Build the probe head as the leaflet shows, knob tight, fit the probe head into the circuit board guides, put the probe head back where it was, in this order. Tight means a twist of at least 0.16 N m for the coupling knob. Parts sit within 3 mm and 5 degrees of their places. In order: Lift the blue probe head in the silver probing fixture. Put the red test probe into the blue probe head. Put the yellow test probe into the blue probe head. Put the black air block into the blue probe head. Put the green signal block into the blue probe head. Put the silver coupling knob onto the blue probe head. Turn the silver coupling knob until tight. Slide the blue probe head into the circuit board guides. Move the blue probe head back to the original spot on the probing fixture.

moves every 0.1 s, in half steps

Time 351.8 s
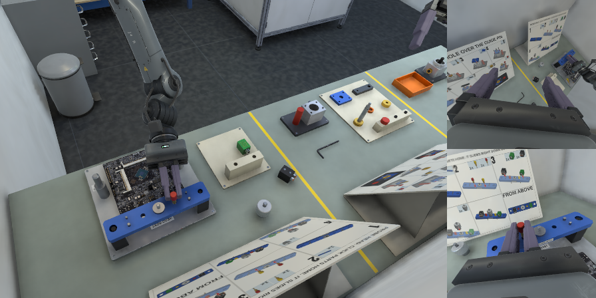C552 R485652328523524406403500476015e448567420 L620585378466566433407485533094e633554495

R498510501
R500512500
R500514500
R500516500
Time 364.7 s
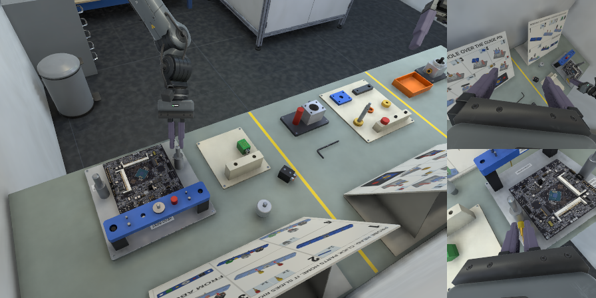C552 R481668377503572430400500495014e438557441 L620585378466566433407485533094e633554495

hold
R504508500498496501500
R508516498498494501500
R506526499
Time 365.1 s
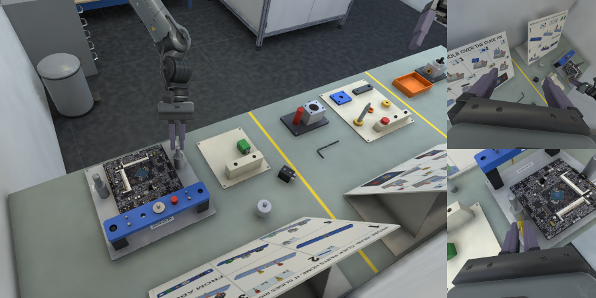C552 R482670376504571430400499493014e439559440 L620585378466566433407485533094e633554495

R503530501
R501522502
R500512500
R500506500500500500500
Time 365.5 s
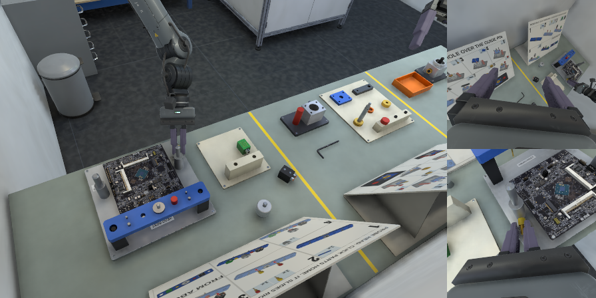C552 R482675376505571430400500493014e443561439 L620585378466566433407485533094e633554495

R500500500
hold
R500500500500500500486
hold
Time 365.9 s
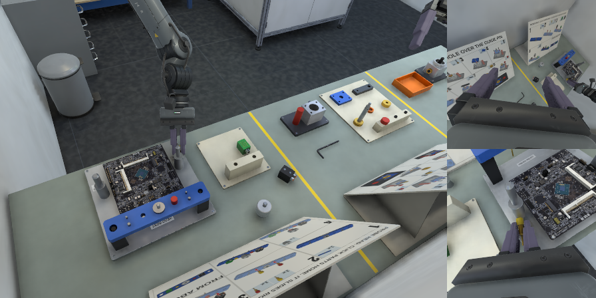C552 R482675376505571430400500493014e443561439 L620585378466566433407485533094e633554495

R500500500
hold
hold
hold
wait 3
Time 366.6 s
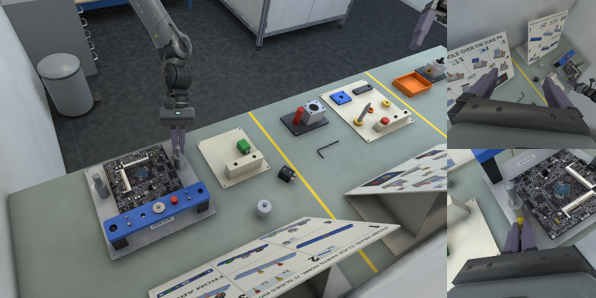C552 R482675376505571430400500493009e443561439 L620585378466566433407485533094e633554495

R500488500
R500472500e482486514
R498456501
R500442500
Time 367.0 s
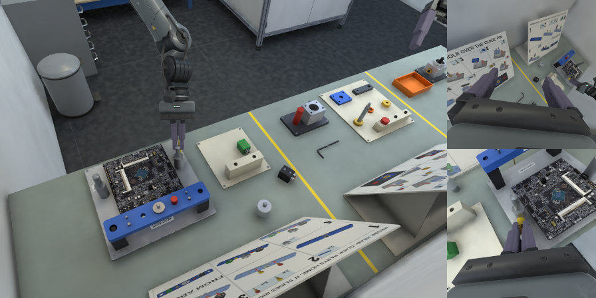C552 R482667377505571430400500493009e439558441 L620585378466566433407485533094e633554495

R499436498
R499436498
R499434498
R503440501500498500500
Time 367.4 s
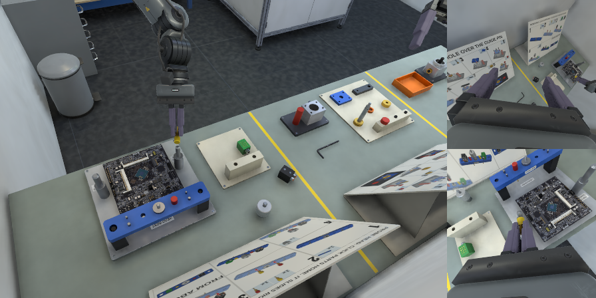C552 R482653377505571430400500492009e430551443 L620585378466566433407485533094e633554495

R519470506503488501500
R537504510505476502500
R552528514505464502500
R559542519507454501500
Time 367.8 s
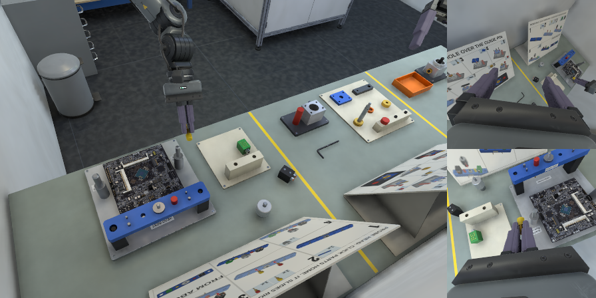C552 R491654379518574435404499471009e427550439 L620585378466566433407485533094e633554495

R560548521507450501500
R558548522504450500500
R558548520501450497500
R553548520497452495500
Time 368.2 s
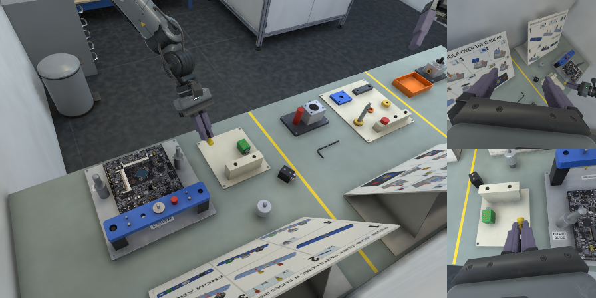C552 R504665384541575448422500438009e428554428 L620585378466566433407485533094e633554495

R539542514495460496500
R525532509495470496500
R512522505496484497500
R504516503500494500500
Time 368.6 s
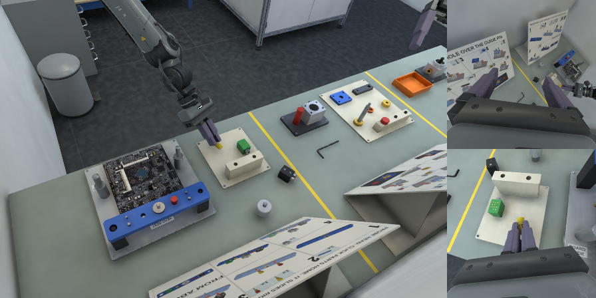C552 R509672386552572455435500424009e432558421 L620585378466566433407485533094e633554495

R501512502
R501508497
hold
hold
hold
